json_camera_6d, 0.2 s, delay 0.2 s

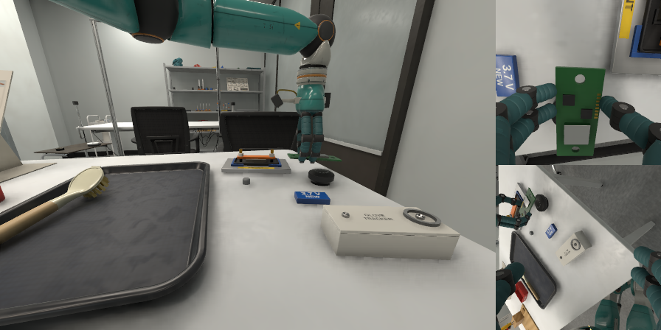R 370 -77 110, -47 60 64, 56 77 -31, 109, tips 0 -64 145, 12 63 146, -12 62 147. L 133 -28 426, 0 96 29, 6 -29 95, 42, tips 0 30 145, 12 -29 146, -12 -29 146. Base. Head 22 17. Camera 918, 0 -96 -29
{"right": {"position": [0.370, -0.077, 0.110], "rotation": [0.684, -0.213, 0.698, 0.559, 0.768, -0.312], "gripper": 0.109, "thumb": [0.000, -0.064, 0.145], "index": [0.012, 0.063, 0.146], "middle": [-0.012, 0.062, 0.147]}, "left": {"position": [0.133, -0.028, 0.426], "rotation": [-0.998, -0.020, 0.057, 0.060, -0.291, 0.955], "gripper": 0.042, "thumb": [0.000, 0.030, 0.145], "index": [0.012, -0.029, 0.146], "middle": [-0.012, -0.029, 0.146]}, "base": [0.000, 0.000, 0.000], "head": [0.391, 0.299]}

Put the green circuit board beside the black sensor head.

{"right": {"position": [0.369, -0.078, 0.110], "rotation": [0.684, -0.213, 0.698, 0.559, 0.768, -0.312], "gripper": 0.110, "thumb": [0.000, -0.064, 0.145], "index": [0.012, 0.063, 0.147], "middle": [-0.012, 0.062, 0.147]}, "left": {"position": [0.143, -0.008, 0.424], "rotation": [-0.998, -0.019, 0.057, 0.061, -0.291, 0.955], "gripper": 0.027, "thumb": [0.000, 0.024, 0.144], "index": [0.012, -0.025, 0.145], "middle": [-0.012, -0.025, 0.145]}, "base": [0.000, 0.000, 0.000], "head": [0.393, 0.297]}
